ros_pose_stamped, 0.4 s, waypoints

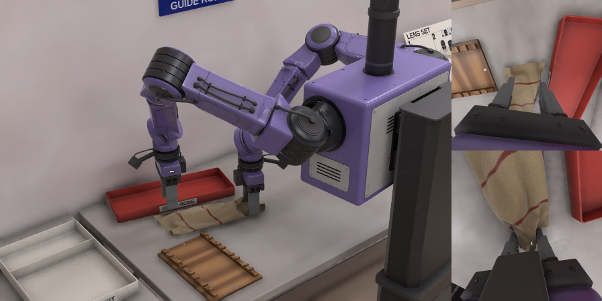R 374 70 816, 0 0 -100, 86 -51 -1, 38. L 483 269 883, 1 -1 -100, 88 -47 1, 50. Base. Camera -719 1210 1815, 64 -61 -46, -70 -71 -2
right_pose: {position: {x: 0.3742, y: 0.0705, z: 0.8158}, orientation: {x: -0.869, y: -0.495, z: 0.001, w: 0.003}}
right_gripper: {position: 0.0381}
left_pose: {position: {x: 0.4827, y: 0.2686, z: 0.8832}, orientation: {x: 0.857, y: 0.516, z: 0.002, w: 0.005}}
left_gripper: {position: 0.0504}
base: {forward: 0.0000, left: 0.0000, turn_left: 0.000}

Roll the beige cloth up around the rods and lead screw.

right_pose: {position: {x: 0.3639, y: 0.0386, z: 0.8158}, orientation: {x: -0.828, y: -0.561, z: 0.000, w: 0.003}}
right_gripper: {position: 0.0290}
left_pose: {position: {x: 0.4582, y: 0.2436, z: 0.8832}, orientation: {x: 0.822, y: 0.570, z: 0.003, w: 0.005}}
base: {forward: 0.0001, left: 0.0000, turn_left: 0.000}
